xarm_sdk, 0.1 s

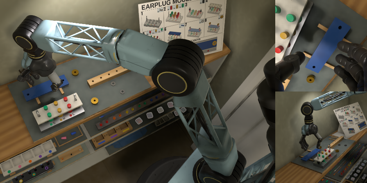R 767 217 101, 0 0 -100, 98 17 0, 64, tips 0 -46 176, 30 41 178, 0 41 178, -30 42 178. Camera 187 508 1108, 25 -44 -86, -74 -66 12
arm.set_servo_cartesian([766.8, 216.8, 101.4, 179.9, 0.3, 100.1])
arm.set_gripper_position(359)
arm.move_thumb(0.0, -46.2, 175.9)
arm.move_index(30.3, 41.3, 178.2)
arm.move_middle(0.0, 41.5, 178.3)
arm.move_ring(-30.3, 41.6, 178.0)

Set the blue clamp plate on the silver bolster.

arm.set_servo_cartesian([767.8, 217.0, 99.8, 179.9, -0.1, 90.8])
arm.set_gripper_position(354)
arm.move_thumb(0.0, -45.2, 176.0)
arm.move_index(30.3, 42.8, 178.2)
arm.move_middle(0.0, 43.0, 178.3)
arm.move_ring(-30.3, 43.1, 178.0)
